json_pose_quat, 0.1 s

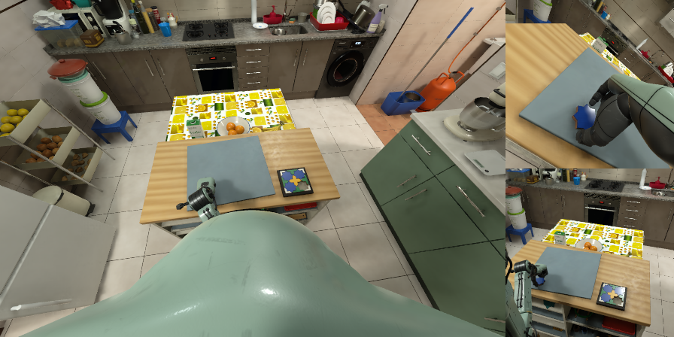R 468 225 37, 2 0 -100, 99 16 2, 42, tips 19 14 149, 19 98 150, 8 52 89, -13 48 80. Camera 100 -1 847, 54 -1 -84, -2 -100 0
{"arm": {"position": [0.468, 0.225, 0.037], "rotation": [0.008, 0.646, 0.763, 0.007], "gripper": 0.042, "thumb": [0.019, 0.014, 0.149], "index": [0.019, 0.098, 0.150], "middle": [0.008, 0.052, 0.089], "ring": [-0.013, 0.048, 0.080]}}

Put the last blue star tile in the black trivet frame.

{"arm": {"position": [0.468, 0.225, 0.035], "middle": [0.008, 0.053, 0.089]}}
